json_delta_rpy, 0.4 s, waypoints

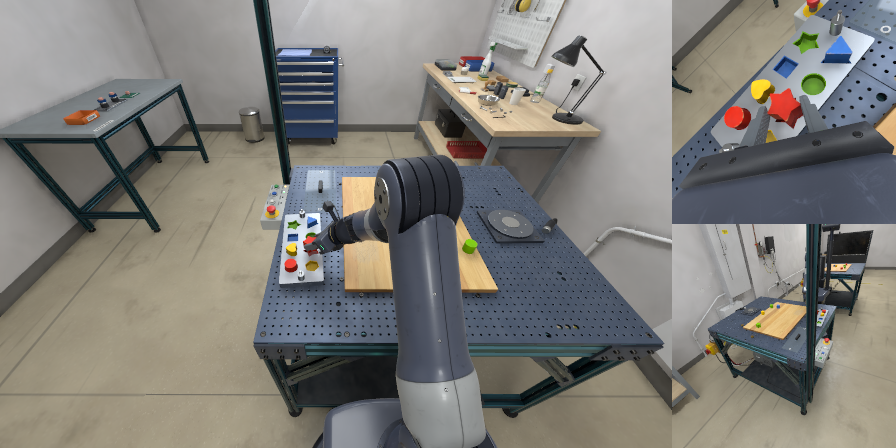R 601 228 73, 39 62 -68, 84 -54 -1, 46. Base. Head 0 43. Camera 24 154 691, 73 0 -68, 0 -100 0

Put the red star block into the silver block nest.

{"arm": {"position": {"x": 0.7, "y": -1.9, "z": 0.1}, "grip": 0.32}, "base": {"forward": 0.0, "left": -0.1, "turn_left": 0.0}}
